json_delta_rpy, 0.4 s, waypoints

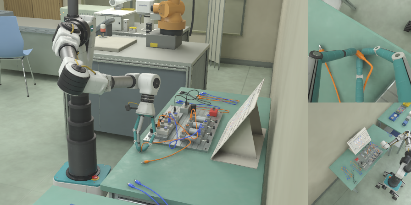R 420 -370 14, -5 -34 -94, 14 93 -35, 12, tips 0 -14 199, 10 5 200, -10 6 200. Base. Camera 730 -1800 787, -16 92 -36, 98 19 3

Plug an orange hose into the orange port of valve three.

{"arm": {"position": {"x": -1.2, "y": -2.6, "z": 10.2}, "rotation": {"roll": 0.1, "pitch": 0.2, "yaw": -0.1}, "grip": 0.00, "thumb": {"thumb_x": 0.0, "thumb_y": 4.1, "thumb_z": -1.0}, "index": {"index_x": -5.1, "index_y": -1.8, "index_z": -2.0}, "middle": {"middle_x": 4.8, "middle_y": -2.8, "middle_z": -2.0}}}
